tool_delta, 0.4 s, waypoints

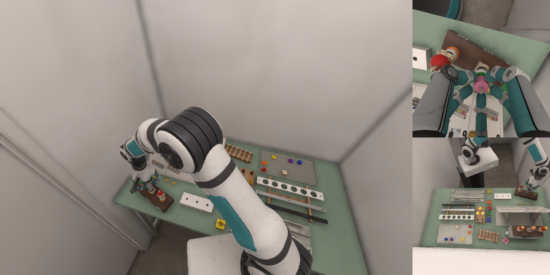R -277 741 410, 0 100 0, -52 0 85, 31, tips 0 -24 146, 22 -7 146, 14 19 146, -13 18 146, -22 -7 146. Base. Camera 877, 0 72 70, 100 0 0

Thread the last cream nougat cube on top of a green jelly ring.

R500500494500500500505t500497500i502499501m501502501r498503501l497499500 B500500500
